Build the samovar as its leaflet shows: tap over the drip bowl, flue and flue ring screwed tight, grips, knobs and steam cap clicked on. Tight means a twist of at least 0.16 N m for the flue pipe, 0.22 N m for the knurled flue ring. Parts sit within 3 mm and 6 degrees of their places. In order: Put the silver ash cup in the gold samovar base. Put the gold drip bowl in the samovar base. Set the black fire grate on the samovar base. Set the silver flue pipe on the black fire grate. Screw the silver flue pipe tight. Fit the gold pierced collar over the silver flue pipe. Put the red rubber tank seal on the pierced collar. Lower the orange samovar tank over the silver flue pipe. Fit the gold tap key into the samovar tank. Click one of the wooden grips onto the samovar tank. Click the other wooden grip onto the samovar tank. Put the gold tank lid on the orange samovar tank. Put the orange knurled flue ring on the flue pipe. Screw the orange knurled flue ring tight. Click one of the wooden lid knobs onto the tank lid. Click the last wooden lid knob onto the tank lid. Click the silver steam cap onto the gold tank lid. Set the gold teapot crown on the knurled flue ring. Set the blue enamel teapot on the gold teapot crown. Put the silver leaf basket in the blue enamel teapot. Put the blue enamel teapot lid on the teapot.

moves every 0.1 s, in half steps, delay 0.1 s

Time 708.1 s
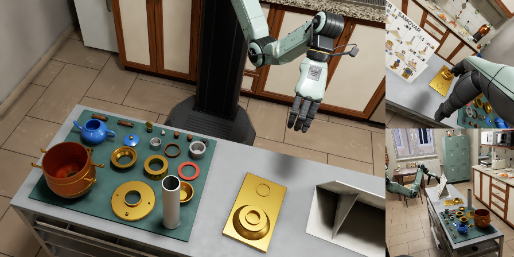C551 R594699434497600502467501406116t519487648i527625649m505626650r484626645e573705514

hold
B504500500
B515500500
B529500500
B540500500
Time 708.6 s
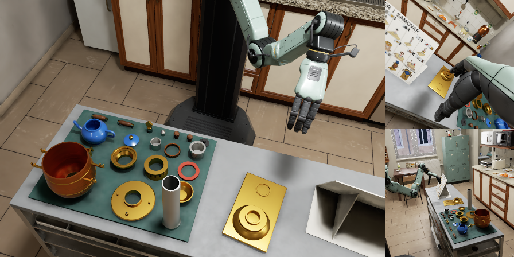C551 R592698429496600501467500406116t519487648i527625649m505626650r484626645e571705508

B546500499
B547500499
B543500500
B535500500
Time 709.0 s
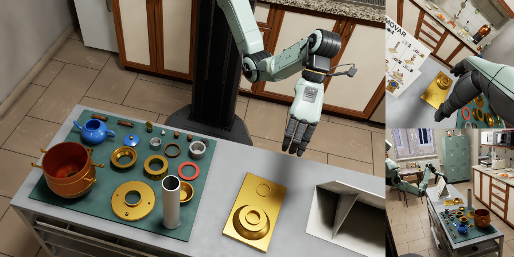C551 R585699409497600502467501406116t519487648i527625649m505626650r484626645e565705489

B523500500
hold
hold
hold
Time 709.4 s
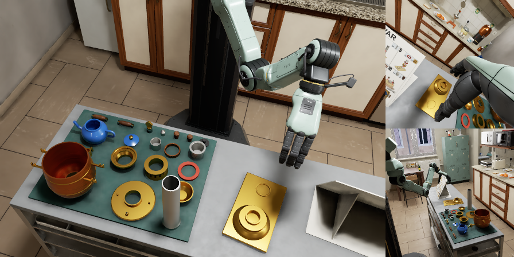C551 R583699403497600502467501406116t519487648i527625649m505626650r484626645e562705483

hold
hold
hold
hold
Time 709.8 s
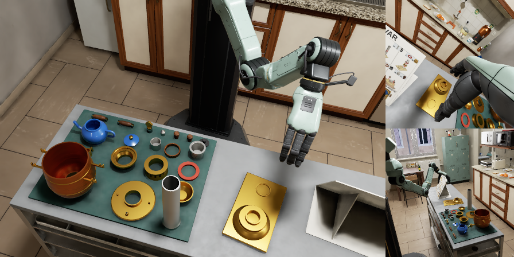C551 R583699403497600502467501406116t519487648i527625649m505626650r484626645e563705483

hold
hold
hold
R499500497
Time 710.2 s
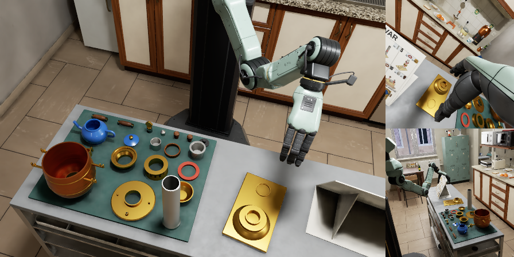C551 R583699404497600502467501406116t519487648i527625649m505626650r484626645e563705483

R500488500e500488500
R499472502e500472500
R499458502e500460500
R499450502e501454496
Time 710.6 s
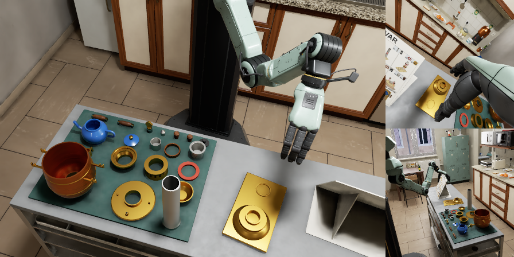C551 R583693404497600502467501406116t519487648i527625649m505626650r484626645e563700483

R500450500e501454496
R500456500e501458498
R500462500e500460500
R500472500e498466506
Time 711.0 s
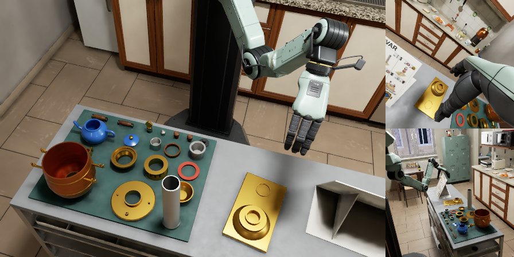C551 R583684404497600502467501406116t519487648i527625649m505626650r484626645e563692483

R500486500
R500498500
hold
hold
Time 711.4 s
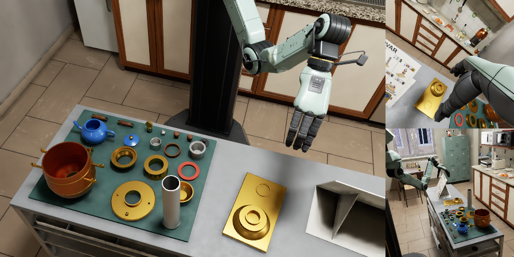C551 R583682404497600502467501406116t519487648i527625649m505626650r484626645e563688483

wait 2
Rr500498500
Ri502500500m501500500r500477500
Ri503500500m502500500r501439484
Rm503500500r502428449
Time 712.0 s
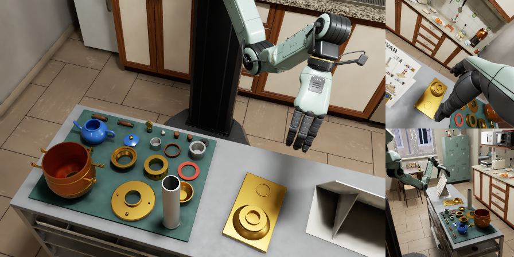C551 R583681404497600502467501406116t519487648i528625649m506626650r484610646e563688483

Rr502452438
Rr502485454
Rr501499486
Rr501500495
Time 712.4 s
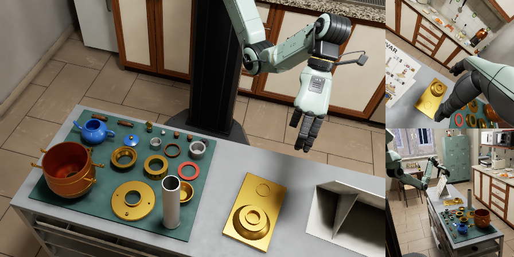C551 R583681404497600502467501406116t519487647i530625649m508626650r486548585e563688483

R498502499t500502501i500496501m500498500
R490512498500502500500t500505501i500492501m500495500
R480526497500504500500t500508501i500490500m500492500
R463540495500506500500t500510501i501490500m500490500
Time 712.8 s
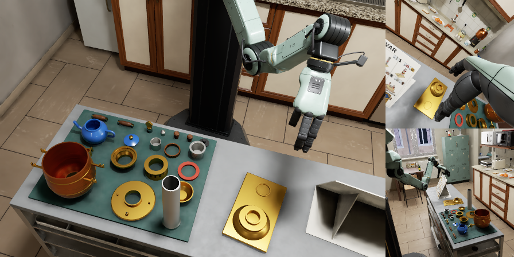C551 R582683404496600502466501406112t519490648i530618650m508622650r487548580e561690484

R452552492500506500500t500510501i501490500m500489500
R447560493500508500500i500490500m500489500
R446560495500508500500t500504499i500489500m500489500
R449558498500510500500t500503498i500496500m500489500
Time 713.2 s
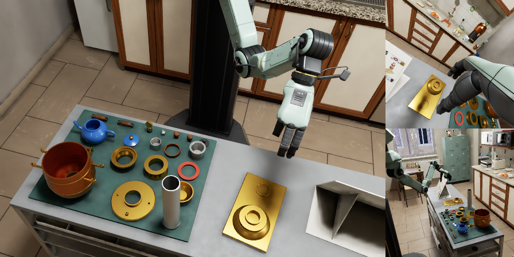C551 R573694402497600502462501408088t520502651i531607650m508610650r487548580e555695487

R451554501498512499500t500506499i500495500m500495500
R448550508500516500500t500509500i500496500m500495500
R440546516500522500500t500510500m500497500
R438546522499524502500t500506500i500497500m500495499r500500499
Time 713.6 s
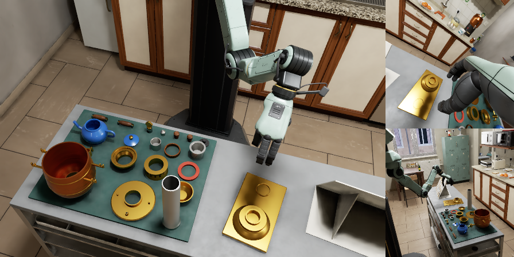C551 R561706403497600503453501412073t520508649i531599650m508601650r487548580e548703492

R440546524499524502500t500498500i500499500m500499500r499500500
R440546522500526500500t500499500
R442544519500524500500t500503500i500499500m500499500
R456534513501516503500t500515499i499494500m500494499r500500497
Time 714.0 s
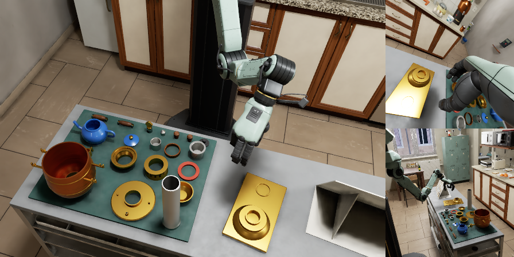C551 R546718408498600503435501424067t520511649i531597650m508598650r486548580e541710501

R474520507501510503500t500501500i500501500m500501500r501500500
R488508504t500498500m500502501
hold
R500500500500500500500m500501500
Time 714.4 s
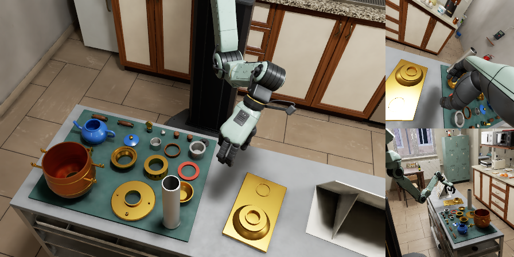C551 R541722410497600503430500428063t520516649i531597650m508597650r487548580e540711502

hold
R497500501
R486504508
R472510517500502500500
R451514528500506500500
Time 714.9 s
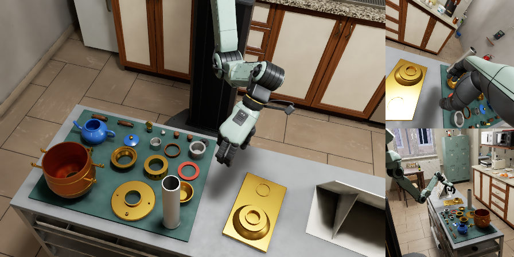C551 R539722411497600503430500428064t520515649i531598650m508598650r487548580e538713504

R434516539500506500500
R429518541500506500500
R429520541500506500500
R429520541500506500500
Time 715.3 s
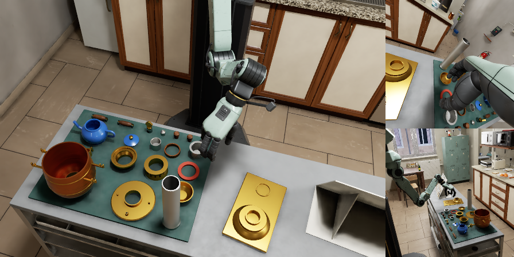C551 R527726418498600503427500431064t520515649i531598650m508598650r487548580e533717510

R431520542502506501500
R430522544502506501500
R430524544499506502500
R432524543499506502500
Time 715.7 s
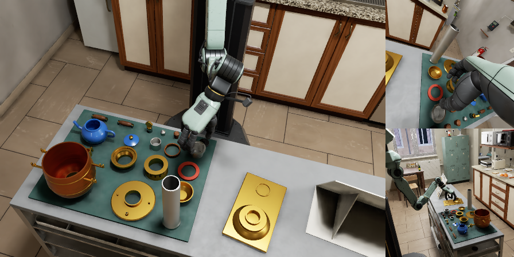C551 R511730427498600503424501435064t520515649i531598650m508598650r487548580e527721520

R435522542502506501500
R434524539502506501500
R432528538500506500500
R434532539499504502500
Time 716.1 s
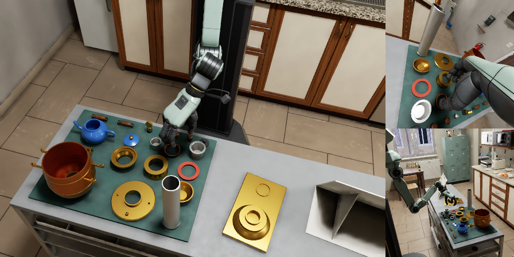C551 R495736438499600504421501438064t520515649i531598650m508598650r487548580e522725532

R438536539499504502500
R438538539
R439536537500504500500
R454528525
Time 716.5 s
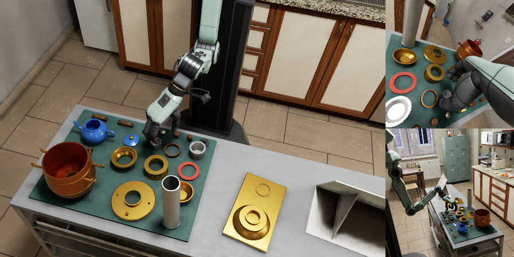C551 R482743445499600503420501440064t520515649i531598650m508598650r487548580e522726539

R474516513
R489508507501502503500
hold
hold
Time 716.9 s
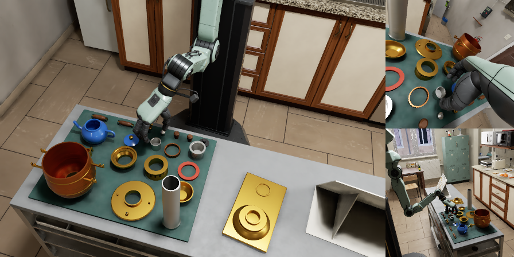C551 R475748449499600504419501442064t520515649i531598650m508598650r487548580e521726543

hold
R501508498
R503520499
R502530501
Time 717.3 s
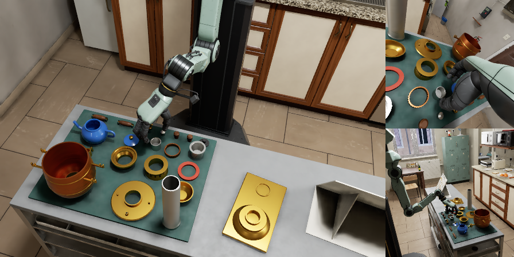C551 R475749449498600504419501442064t520515649i531598650m508598650r487548580e522727544

R500536500
R501538498
R501538498
R501528498
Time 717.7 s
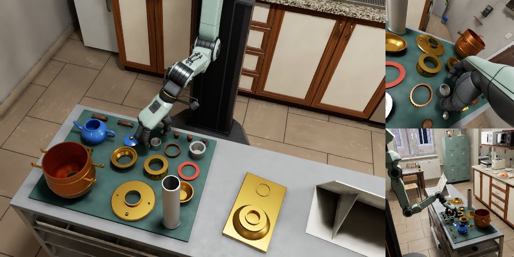C551 R475757449498600504419501442064t520515649i531598650m508598650r487548580e523727546

R500516500
R500508500
hold
hold
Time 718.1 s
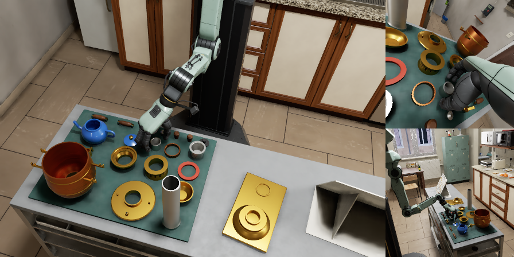C551 R476761449498600504419501442064t520515649i531598650m508598650r487548580e523727547

Rt500502500i500498500m500498500
Rt500505500i500495500m500495500
Rt500505500
Rt500504500i500495500m500495500
Rt500504500i500495500m500495500
Rt500504500i500495500m500495500
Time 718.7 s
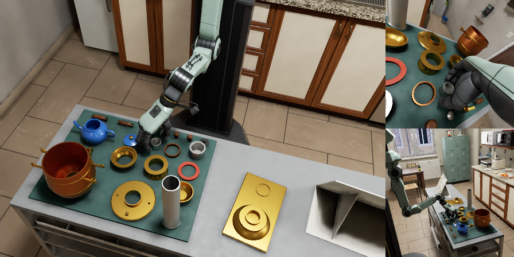C551 R476761449498600504419501442054t520520649i531593650m508593650r487548580e523727547

Rt500504500i500495500m500495500
Rt500504500i500495500m500495500
Rt500504500i500495500m500495500
Rt500505500i500495500m500495500
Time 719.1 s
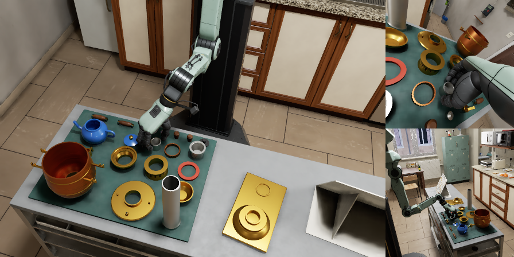C551 R476761449498600504419501442042t520525649i531585650m508585650r487548580e523727547

Rt500505500i500495500m500495500
Rt499505500i500495500m500495500
Rt499501500i500499500m500499500
Rt500506499i500498499m500498499r500500499
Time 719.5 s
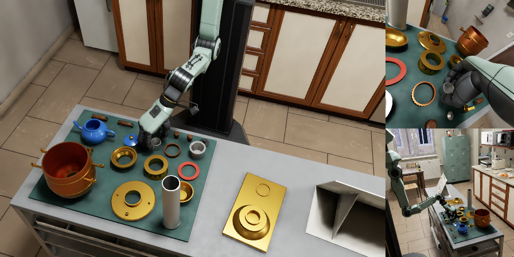C551 R475760449498600504419501442034t520528649i531581650m508581650r487548580e523727547

Rt501511497i499496498m500496498r500500497
Rt501514496i499494498m500494497r500500496
Rt501513497m500494498r500500496
R500496500i499493499m500493498r500500496
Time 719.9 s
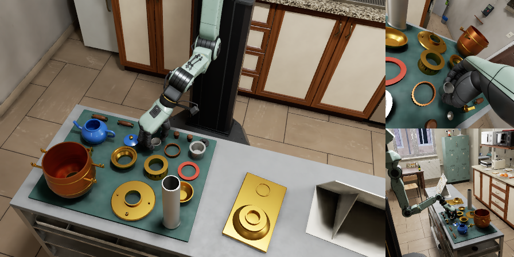C551 R475761449498600504419501442032t520530648i531580650m508581649r487548576e523727547

R498480499r500500497
R499460497r500500497
R507442494r500501497
R520432486
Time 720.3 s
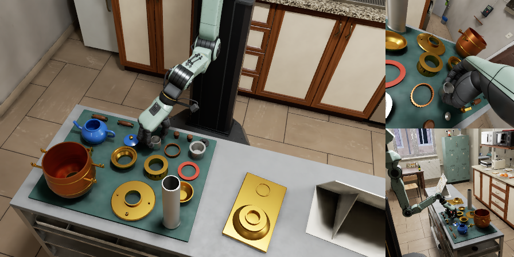C551 R475756449498600504419501442032t520529648i531580650m508581650r487548573e522727546

R534436472t501513497r500501497
R548446458
R555460450r499501498
R560474450
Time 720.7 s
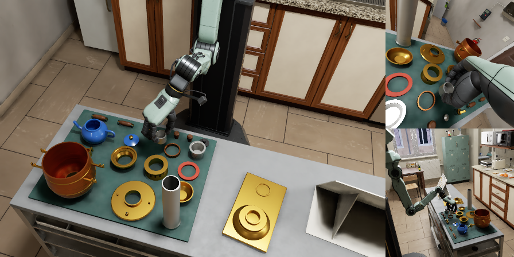C551 R484741441498600503419500442032t520529648i531580650m508581650r487550569e521725534

R560488448r499502499
R562496444
R561498442
R559496439
